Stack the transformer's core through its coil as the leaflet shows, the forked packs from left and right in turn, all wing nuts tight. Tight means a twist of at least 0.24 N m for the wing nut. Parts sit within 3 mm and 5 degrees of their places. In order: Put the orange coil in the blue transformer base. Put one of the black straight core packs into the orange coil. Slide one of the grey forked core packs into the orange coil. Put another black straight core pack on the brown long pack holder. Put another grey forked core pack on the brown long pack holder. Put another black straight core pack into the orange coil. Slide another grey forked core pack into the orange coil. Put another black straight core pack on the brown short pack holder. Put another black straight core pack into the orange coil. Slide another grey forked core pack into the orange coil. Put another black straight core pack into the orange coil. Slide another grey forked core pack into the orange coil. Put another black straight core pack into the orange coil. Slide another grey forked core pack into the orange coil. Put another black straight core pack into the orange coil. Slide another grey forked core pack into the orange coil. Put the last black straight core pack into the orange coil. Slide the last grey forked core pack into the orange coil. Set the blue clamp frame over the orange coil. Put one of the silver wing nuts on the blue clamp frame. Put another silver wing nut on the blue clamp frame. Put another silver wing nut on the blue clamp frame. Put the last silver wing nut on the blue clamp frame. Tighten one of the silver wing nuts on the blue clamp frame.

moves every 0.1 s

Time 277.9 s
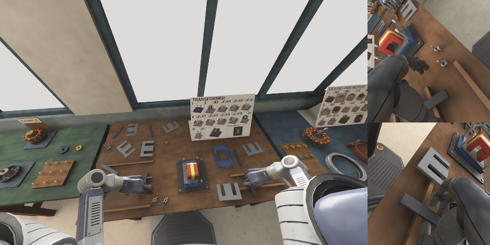C550 R592677293500600500400500490018t517524606i517569608m506544572r490540563l478540556e604607229 L448665284500599512400500498096t515512623i523394624m506394625r490460566l479461560e445626211

Rr500500502l501499503
Rr500500502
Rm500500501r500500502l500500501
R499502499l500500501
R499497499
R499491499
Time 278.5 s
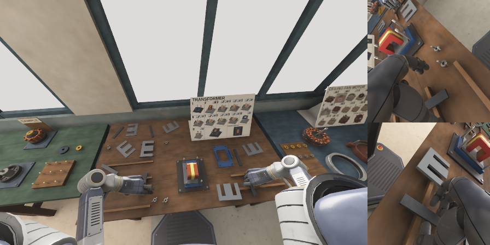C550 R592676293500600500400500490017t517524606i517570608m506544574r490540566l479539559e604607228 L448665284500599512400500498096t515512623i523394624m506394625r490460566l479461560e445626211

R499489494
R500489486
R501489481499501500500 L499503499
R501490479498501500500
R501492482
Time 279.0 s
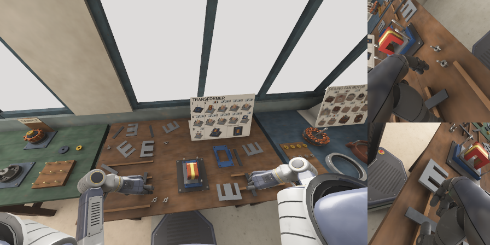C550 R593669286500600499400500491017t517524606i517570608m506544574r490540566l479539559e604604221 L447666284500599512400500498096t515512623i523394624m506394625r490460566l479461560e445626211

R501496489
R500499495499500500500
hold
hold
R500503499
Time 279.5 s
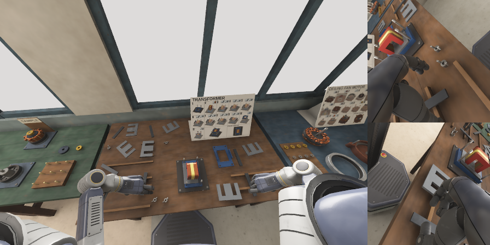C550 R593667283500600498400500491017t517524606i517570608m506544574r490540566l479539559e603603218 L447666284500599512400500498096t515512623i523394624m506394625r490460566l479461560e445626211

hold
Rt500499502i500502503m500500501
Rt501492511i500511513m499502516
Rt502479517i501524517m499515536
Rt499470514i504530511m500547546
Rt500472506i504521504m501558533
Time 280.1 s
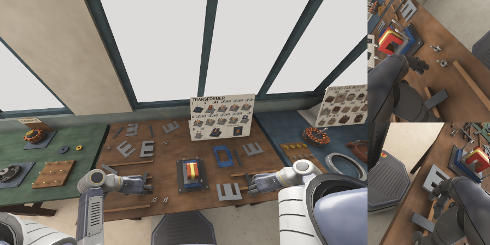C550 R593667283500600498400500491057t518505623i518594625m505559612r490540566l479539559e603603218 L447666284500599512400500498096t515512623i523394624m506394625r490460566l479461560e445626211

Rt498484501i505510500m501541514
Rt498493499i504504500m501522501
Rm500509500
hold
Rt499503501i500497501m500496500
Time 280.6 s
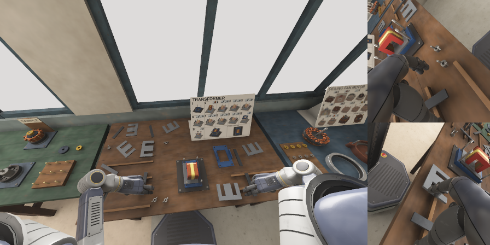C550 R593667283500600498400500491096t516488623i524604625m506606626r490540566l479539559e603603218 L447666284500599512400500498096t515512623i523394624m506394625r490460566l479461560e445626211

R499504499t499511501i500489500m500488499
R500506499t500516501i500489500m500489500
R500507499i500491499m500488500
R500507499t500511500i500490500m500488501
R500508499t500513500i500488500m500488500
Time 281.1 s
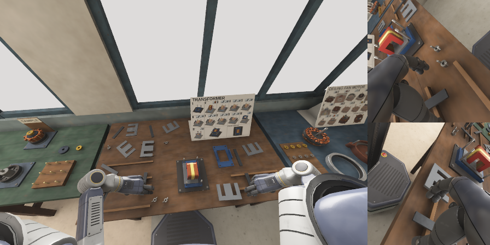C550 R593669283500600498400500492069t515505624i523589625m506589625r490540566l479539559e603603219 L447666284500599512400500498096t515512623i523394624m506394625r490460566l479461560e445626211

R499508499t500514500i500488500m500488500
R499508499t500512500i500489500m500488500
R500508499t500509500i500490500m500489500
R500508500t500501500i500498500m500498500
R500508500t500501500i500497500m500496500
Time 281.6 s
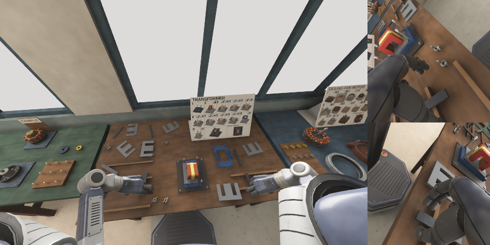C550 R593672283500600498400500492037t515521625i523573626m506573626r490540566l479539559e603604219 L447666284500599512400500498096t515512623i523394624m506394625r490460566l479461560e445626211

R500508499
R500508499t500502500i500497500
R499507499t500504499m500498499
R499505499t500509498i500496499m500496498r500500498l500501498
Rt500501500i500499500m500501500r501500500l500501500
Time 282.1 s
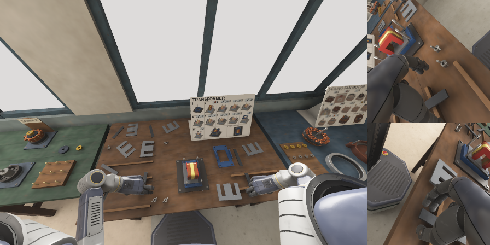C550 R593675283500600498400500491030t515524624i523570625m506569625r490540566l479539559e602605220 L447666284500599512400500498096t515512623i523394624m506394625r490460566l479461560e445626211

Rr500500501l500500501
Rt500497501r500500501
hold
R499503500
hold
R499503500
R499503500
hold
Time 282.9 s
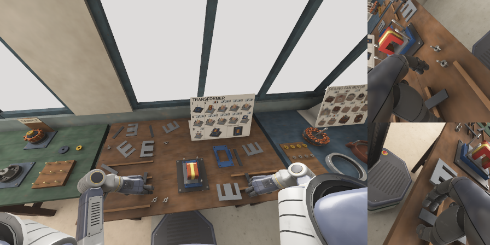C550 R593675283500600498400500491032t515523624i523570625m506571625r490540566l479539560e602605220 L447666284500599512400500498096t515512623i523394624m506394625r490460566l479461560e445626211

hold
Rt500504500i500495500m500496500
Rt500505500m500495500
Rt500505500i500494500m500495500
Rt500504500i500494500m500495500
Rt500504500i500494500m500495500
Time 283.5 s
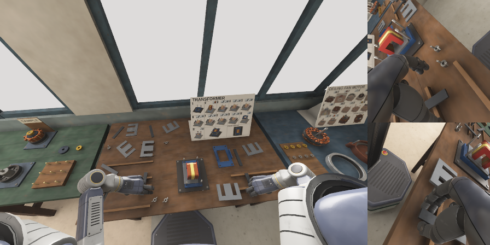C550 R593675283500600498400500491019t515529624i523562626m506564626r490540566l479539560e602605220 L447666284500599512400500498096t515512623i523394624m506394625r490460566l479461560e445626211

Rt500504500i500494500m500495500
Rt500499500i500499500m500495500
Rt500501499i500498499m500499499
Rt501512497i499494498m500496498r500500499l500500499
Rt502523493i498489496m500492496r500500497l501500497
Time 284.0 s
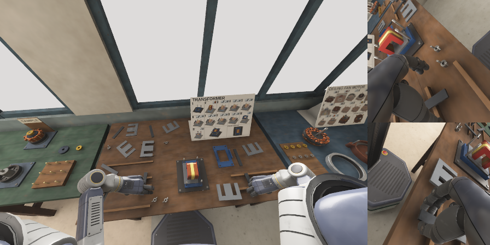C550 R593675283500600498400500491015t515530624i524560626m506561625r490540566l479539559e602605220 L447666284500599512400500498096t515512623i523394624m506394625r490460566l479461560e445626211

Rt503529489i498486495m500488494
Rr500500497l501500497
Rt503526490i497485494m499487494r500500497l501500497
Rr500500497
Rr500500497l500500498
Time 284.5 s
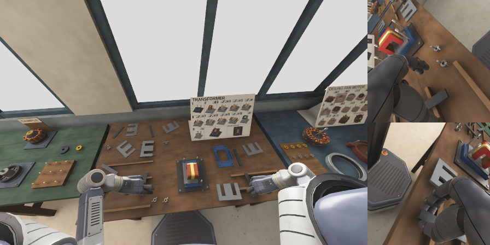C550 R593675283500600498400500491013t515532624i523560625m506560625r490540561l480539555e602605220 L447666284500599512400500498096t515512623i523394624m506394625r490460566l479461560e445626211

Rr500500497l500500498
R499500499
R499498499r500501497l500501498
R500496499
R500494499
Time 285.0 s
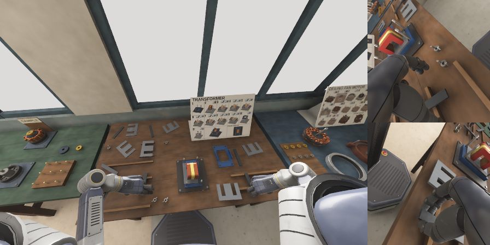C550 R593673283500600498400500492013t515532624i523560625m506560625r490541557l479540552e602605219 L447666284500599512400500498096t515512623i523394624m506394625r490460566l479461560e445626211

R499494499
R499494499r499501499l500501499
R500497500
hold
Rr500502499l500501500
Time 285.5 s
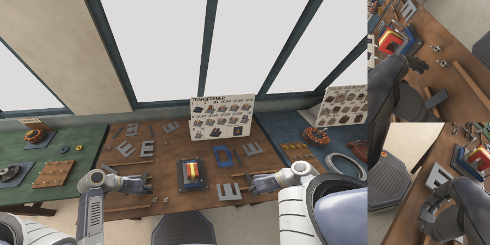C550 R593670283500600498400500491013t515532624i523560625m506560625r490542556l478541551e603604219 L447666284500599512400500498096t515512623i523394624m506394625r490460566l479461560e445626211

R499502499
R498501499
R492497502
R485492504
R478487506
R474484508
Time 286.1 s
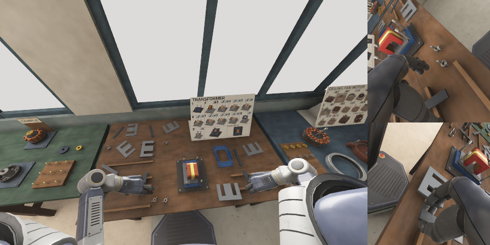C550 R587666285500600498400500491013t515532624i523560625m506560625r490543556l478542551e602604219 L447666284500599512400500498096t515512623i523394624m506394625r490460566l479461560e445626211

R472482508
R471483507501500500500
R469487506502500500500
R468491506503500501500
R467494506503501501500
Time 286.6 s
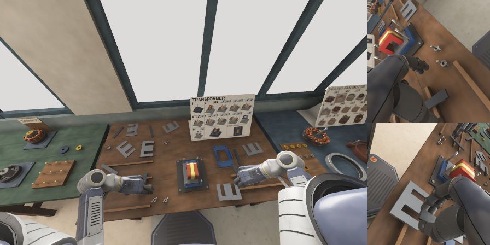C550 R571657289500600500400500491013t515532624i523559625m506560625r490543556l478542551e601607220 L447666284500599512400500498096t515512623i523394624m506394625r490460566l479461560e445626211

R467495506503501501500
R467494506503500501500
R467494507503500501500e497506508
R468495507503500501500
R467495506504500501500
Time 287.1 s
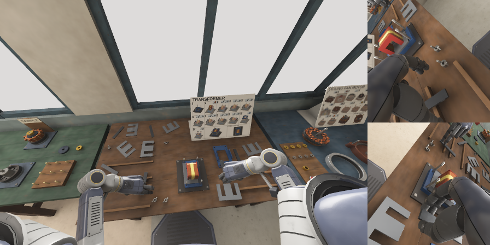C550 R553652293499600505400499492013t515532624i523559625m506560625r490543556l478542551e598611224 L448666284500599512400500498096t515512623i523394624m506394625r490460566l479461560e445626211

R467496504503500501500
R467498503502500501500i499486495
R467500501
R466501500
R466502500
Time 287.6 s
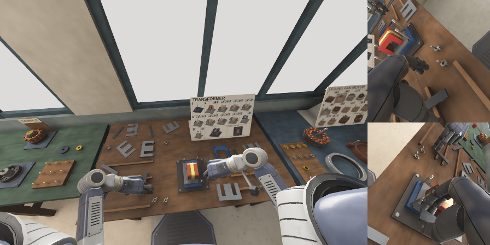C550 R535650295498600508400499492013t515532624i525559625m506560625r490543556l478542551e593617230 L448666284500599512400500498096t515512623i523394624m506394625r490460566l479461560e445626211

R466502499
R465502499
R464501499e485512517
R464500499e482512517
R465500499t504527489e478512514
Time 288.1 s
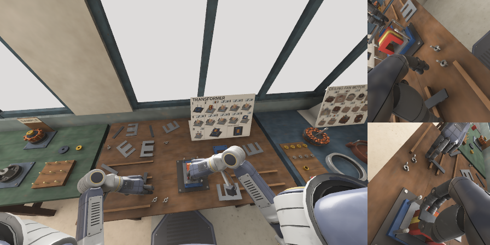C550 R515650295498600508400499492013t515532624i525559625m506560625r490543556l478542551e585623238 L448665284500599512400500499096t515512623i523394624m506394625r490460566l479461560e445626211

R469502498e479509510
R474505498e483507507
R481505498e488504505
R488506497
R494504498
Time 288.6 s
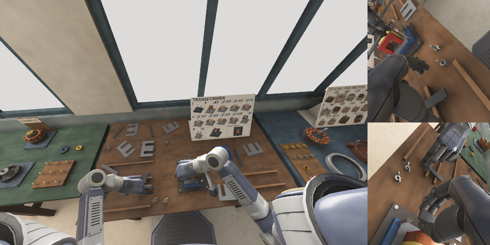C550 R503652295498600508400499492013t515532624i525559625m506561625r490543556l478542551e577627242 L448666284500599512400500498096t515512623i523394624m506394625r490460566l479461560e445626211

hold
hold
hold
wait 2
R501499499t505526490
hold
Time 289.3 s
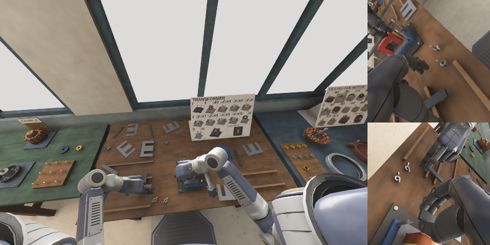C550 R502652295498600508400499492013t515532624i525559625m506561625r490543556l478542551e577627242 L448666284500599512400500498096t515512623i523394624m506394625r490460566l479461560e445626211

hold
hold
R499506501500500501500
R498513503499501502500t503525490i497487495m499488494
R499520502
